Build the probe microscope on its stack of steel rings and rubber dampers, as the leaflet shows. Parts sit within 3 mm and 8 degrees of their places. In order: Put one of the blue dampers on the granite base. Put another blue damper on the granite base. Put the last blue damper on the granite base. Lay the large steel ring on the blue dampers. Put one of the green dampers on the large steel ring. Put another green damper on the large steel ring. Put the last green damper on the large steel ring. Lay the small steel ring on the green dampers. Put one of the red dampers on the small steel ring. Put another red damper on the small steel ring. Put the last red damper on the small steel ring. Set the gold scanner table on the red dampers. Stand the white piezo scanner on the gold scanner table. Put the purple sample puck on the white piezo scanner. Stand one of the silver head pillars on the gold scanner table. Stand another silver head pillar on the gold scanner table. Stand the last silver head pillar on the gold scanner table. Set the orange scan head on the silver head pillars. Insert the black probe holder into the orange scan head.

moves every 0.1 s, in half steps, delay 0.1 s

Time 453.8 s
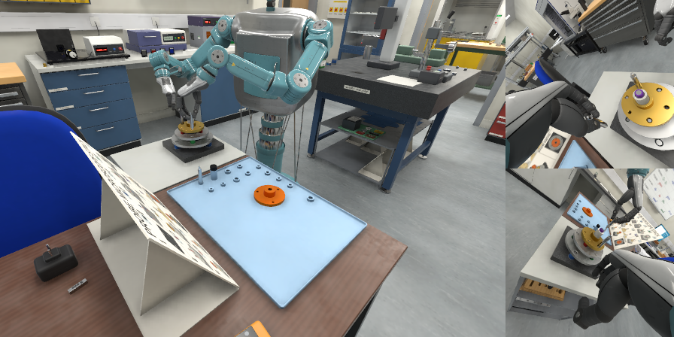C532 R410601533501600500539500408030t516516607i516578608m506544574e416575619 L445584472501600499597500525003t515462624i524445625m507442625e537559479

L482512555500506500500
L486518545
L489520534
L493516519
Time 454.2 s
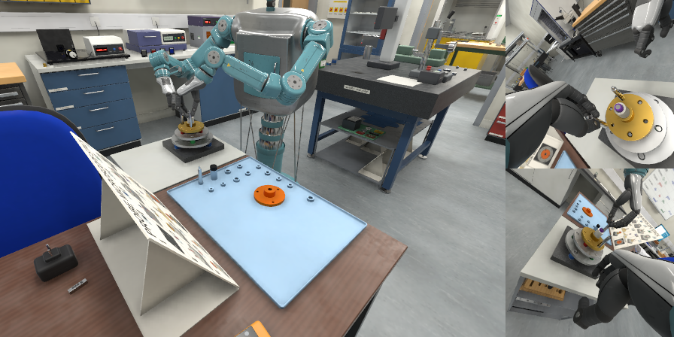C532 R410601533501600500539500408030t516516607i516578608m506544574e416575619 L442587482501600499598499521003t515462624i524445625m507442625e534562483

hold
hold
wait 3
L502500500498500502500
L504502499
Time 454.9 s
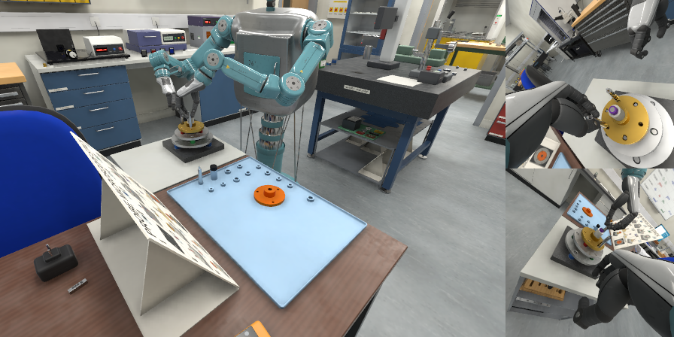C532 R410601533501600500539500408030t516516607i516578608m506544574e416575619 L441589484501600500598499521003t515462624i524445625m507442625e533563484

L506504501498500502500
L504502501498500502500
L502502502
L500504500498500500500
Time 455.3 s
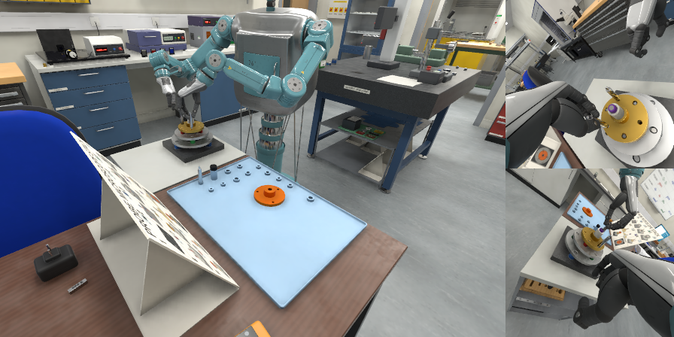C532 R410601533501600500539500408030t516516607i516578608m506544574e416575619 L442589484499600498598501521003t515462624i524445625m507442625e535564484

L500504500
L500506500
L500506500
L500506500
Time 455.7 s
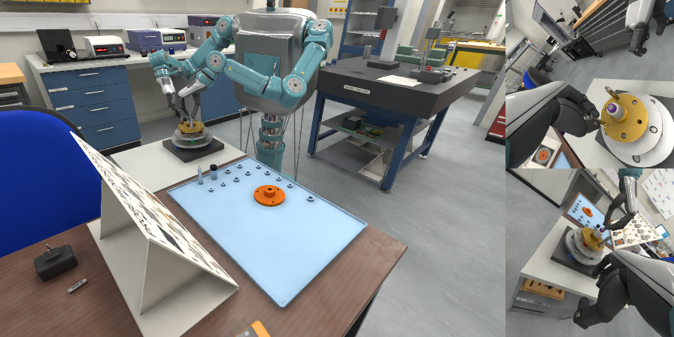C532 R410601533501600500539500408030t516516607i516578608m506544574e416575619 L442590484499600497598502521003t515462624i524445625m507442625e535565484

L500506500
L500506498
L500506498
L500506500
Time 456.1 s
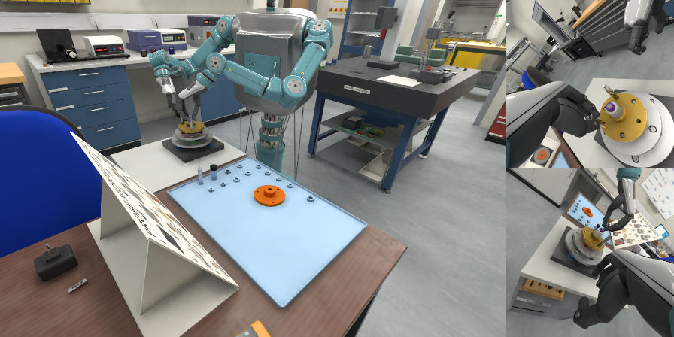C532 R410601533501600500539500408030t516516607i516578608m506544574e416575619 L442591484499600497598502521003t515462624i524445625m507442625e535565484

L502506500
L502504500
L500504500
Lt500490496m499508496
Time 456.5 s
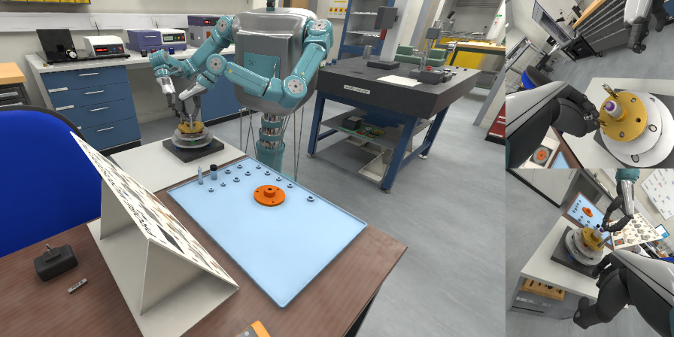C532 R410601533501600500539500408030t516516607i516578608m506544574e416575619 L442592484499600497598502521003t515462624i524446625m507442625e536565484

L500504500t501488496i499503499
Lt501487495i499504499m499509496
hold
Lt500494498i500502499m500504498
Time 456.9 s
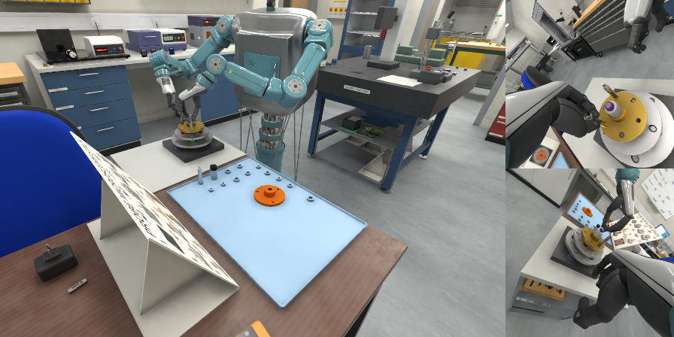C532 R410601533501600500539500408030t516516607i516578608m506544574e416575619 L442592484499600497598502521002t516462624i524446625m506443625e536566484

Lt500501500i500500499m501500500
Lt500501500i500499500m500499500
Lt500502500i500498500m500498500
Lt500502500i500497500m500498500
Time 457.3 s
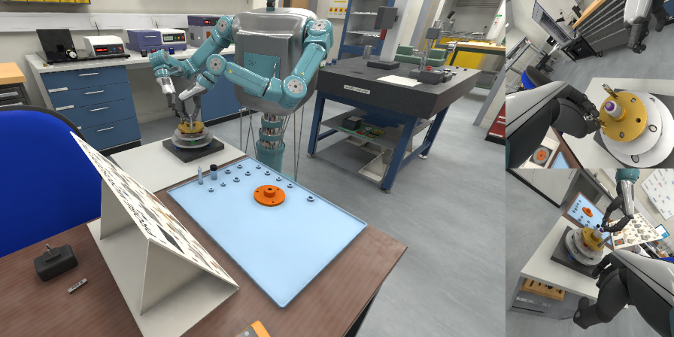C532 R410601533501600500539500408030t516516607i516578608m506544574e416575619 L442592484499600497598502521005t516463624i524445625m507441625e536566484

Lt500503500i500497500m500497500
Lt500508500i500491500m500492500
Lm500494500
hold
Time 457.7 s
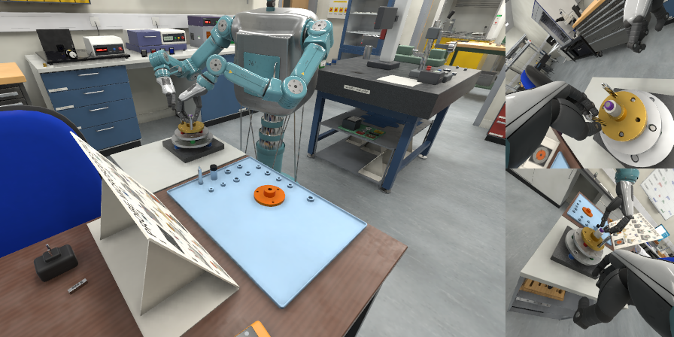C532 R410601533501600500539500408030t516516607i516578608m506544574e416575619 L442593484499600497598502521016t515468624i524439625m507436625e536566484

Li500497501
hold
hold
L500496500
L500488500
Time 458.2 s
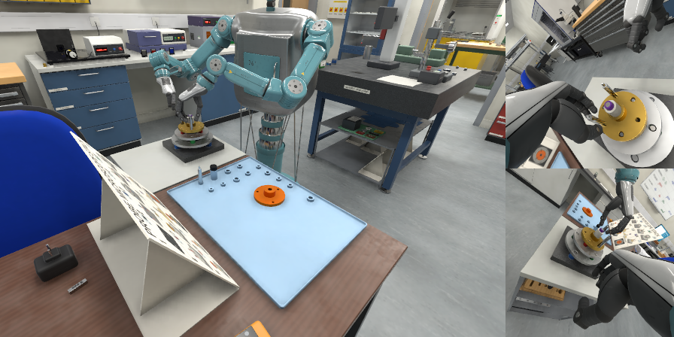C532 R410601533501600500539500408030t516516607i516578608m506544574e416575619 L442593484499600497598502521023t515472624i524434626m507434625e536566484

L500480500
L500472500e495482491
L500468500
L501468496
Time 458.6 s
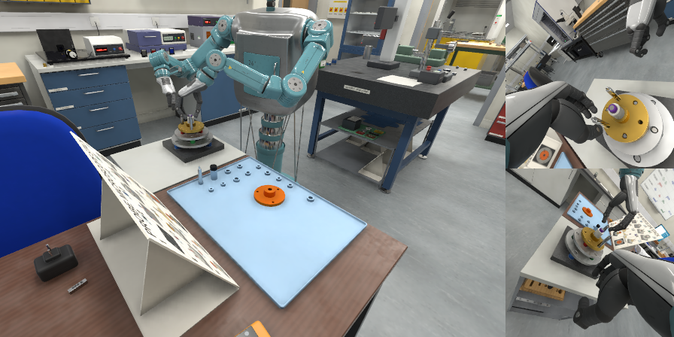C532 R410601533501600500539500408030t516516607i516578608m506544574e416575619 L442588484499600497598502521023t515472624i524434626m507434625e535564483

L506476483
L509486466t500501500i500499500m500499500
L513494450502496500500
L515498441502492500500
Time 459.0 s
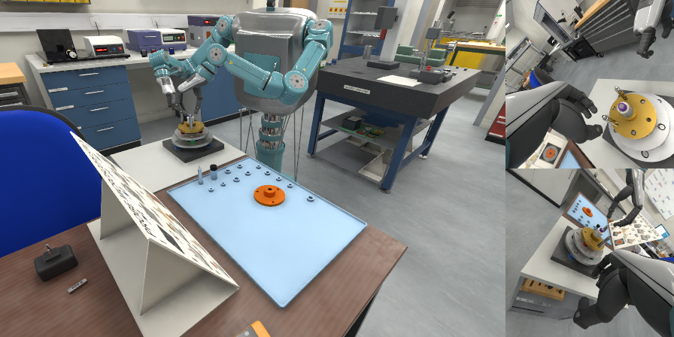C532 R410601533501600500539500408030t516516607i516578608m506544574e416575619 L443584479499600497598502522023t515472624i524434626m507433625e535561481

L520504434500488500500
L524512432500484500500
L524524430500484500500
L522530428502484500500
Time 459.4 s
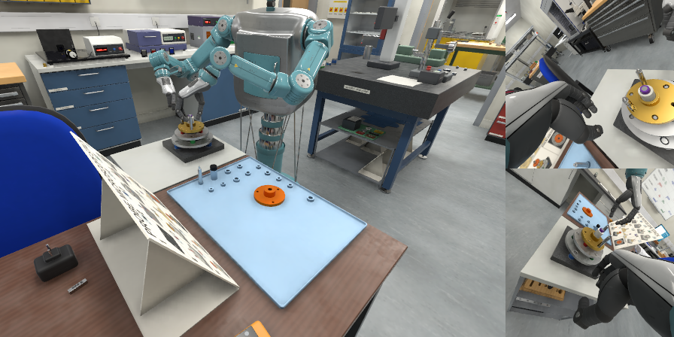C532 R410601533501600500539500408030t516516607i516578608m506544574e416575619 L448585465499600498595502531024t515473624i524433626m507433625e539560479

L519536426502482500500
L519538426500482500500
L522536428500482500500
L524532430500482500500
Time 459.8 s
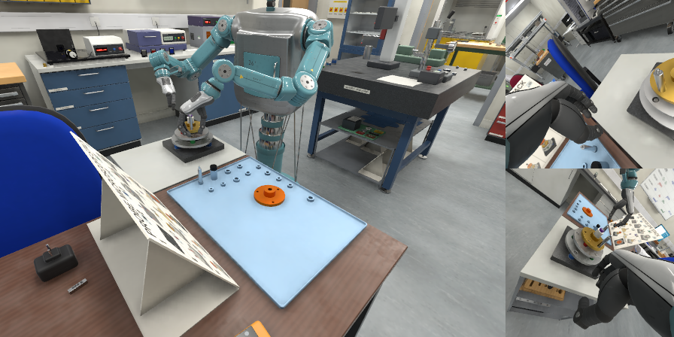C532 R410601533501600500538500408030t516516607i516578608m506544574e416575619 L452593450500600499591501542024t515473624i524433626m507433625e542560478

L524528432500482500500
L522526432500484500500
L519528438500490500500
L516532447500494500500
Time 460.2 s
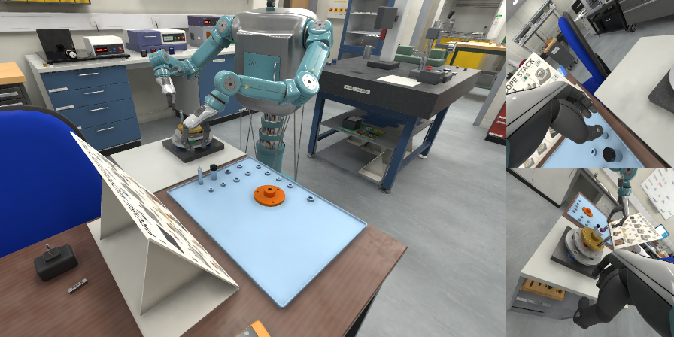C532 R410601533501600500539500408030t516516607i516578608m506544574e416575619 L457599435500600500585500553024t515473624i524433626m507433625e543560477

L512534460
L508532471
L504522483
hold
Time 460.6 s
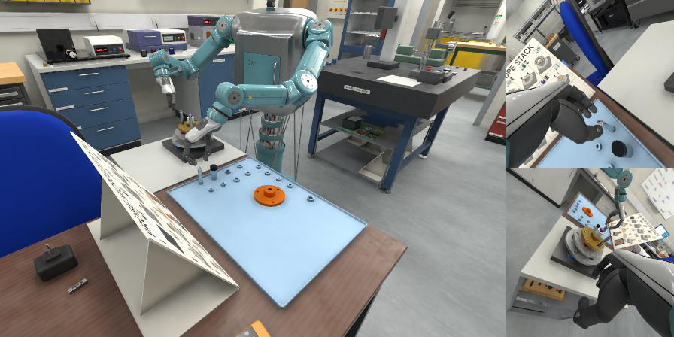C532 R410601533501600500538500408030t516516607i516578608m506544574e416575619 L459605428500600500584500554024t515473624i524433626m507433625e542559477

hold
hold
L498506500
L496514501
L494520501
